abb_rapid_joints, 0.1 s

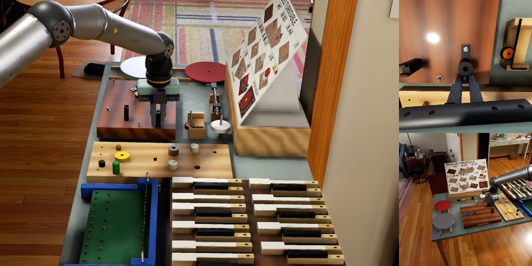R joints -44 60 2 60 -2 61 -49, 518 481 826, 0 0 -100, 100 10 0, 13. Torso joints 484. Base. Camera 544 -995 1673, 5 86 -51, 100 -3 5
MoveAbsJ [-44.4,59.8,1.7,59.6,-1.7,60.9,-49.5], vmax, fine, tool0;
g_MoveTo 12.7;
Set_torso [484.2];
Set_base [0.0,0.0,0.0];

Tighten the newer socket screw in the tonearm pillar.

MoveAbsJ [-44.4,59.9,1.8,59.6,-1.8,60.9,-49.8], vmax, fine, tool0;
Set_base [0.0,0.1,0.0];
